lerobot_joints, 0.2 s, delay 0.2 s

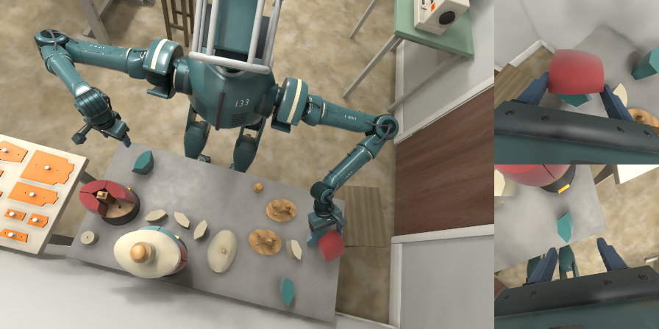R joints 103 85 -82 138 -74 103 -116, 280 -310 994, 0 0 -100, -16 -99 0, 68. L joints 76 97 -96 129 31 -68 79, 393 497 885, 53 48 -70, 54 -83 -16, 86. Torso joints 341. Base. Camera 576 83 1835, -37 5 -93, -23 96 15
{"right_j1.pos": 102.5, "right_j2.pos": 84.8, "right_j3.pos": -81.7, "right_j4.pos": 137.5, "right_j5.pos": -73.7, "right_j6.pos": 103.0, "right_j7.pos": -115.9, "right_grip.pos": 62, "left_j1.pos": 76.1, "left_j2.pos": 96.8, "left_j3.pos": -95.8, "left_j4.pos": 128.7, "left_j5.pos": 30.8, "left_j6.pos": -68.5, "left_j7.pos": 79.1, "left_grip.pos": 78, "t1.pos": 340.6, "forward.pos": 0.0, "left.pos": 0.0, "turn_left.pos": 0.0}

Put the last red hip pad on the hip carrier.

{"right_j1.pos": 102.5, "right_j2.pos": 84.9, "right_j3.pos": -81.7, "right_j4.pos": 137.6, "right_j5.pos": -73.7, "right_j6.pos": 102.9, "right_j7.pos": -115.9, "right_grip.pos": 62, "left_j1.pos": 76.4, "left_j2.pos": 97.5, "left_j3.pos": -95.2, "left_j4.pos": 129.3, "left_j5.pos": 33.0, "left_j6.pos": -67.7, "left_j7.pos": 77.5, "left_grip.pos": 69, "t1.pos": 340.6, "forward.pos": 0.0, "left.pos": 0.0, "turn_left.pos": 0.0}
